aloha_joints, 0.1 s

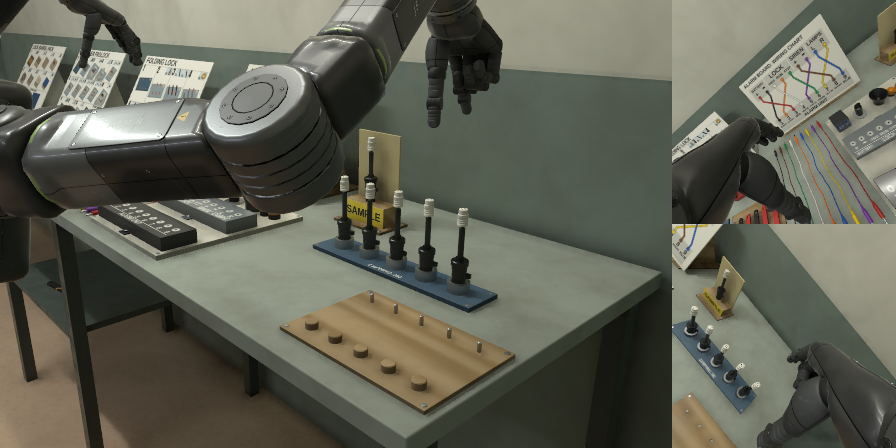R joints 116 67 -71 80 91 -88 -3, 538 -440 1077, 1 -3 -100, 96 29 0, 72, tips 15 -12 123, 15 106 124, 6 44 74, -10 40 66, -22 39 59. L joints 114 71 -56 108 87 -104 35, 438 361 1104, 0 0 -100, -100 0 0, 96, tips 15 12 123, 21 -106 124, 4 -106 125, -13 -107 122, -28 -104 102. Torso joints 180. Base. Camera -113 -926 1197, 64 70 -32, 74 -68 0
[1.989, 1.240, -0.984, 1.891, 1.516, -1.811, 0.607, 1.00, 0.015, 0.012, 0.123, 0.021, -0.106, 0.124, 0.004, -0.106, 0.125, -0.013, -0.107, 0.122, -0.028, -0.104, 0.102, 2.028, 1.172, -1.231, 1.391, 1.585, -1.536, -0.060, 0.75, 0.015, -0.012, 0.123, 0.015, 0.106, 0.124, 0.006, 0.044, 0.074, -0.010, 0.040, 0.066, -0.022, 0.039, 0.059, 0.180, 0.000, 0.000, 0.000]

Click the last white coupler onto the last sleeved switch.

[1.989, 1.239, -0.985, 1.890, 1.515, -1.810, 0.607, 1.00, 0.015, 0.012, 0.123, 0.021, -0.106, 0.124, 0.004, -0.106, 0.125, -0.013, -0.107, 0.122, -0.028, -0.104, 0.102, 2.062, 1.161, -1.210, 1.359, 1.600, -1.593, -0.062, 0.75, 0.015, -0.013, 0.123, 0.015, 0.105, 0.124, 0.006, 0.044, 0.073, -0.010, 0.040, 0.066, -0.022, 0.040, 0.059, 0.180, 0.000, 0.000, 0.000]
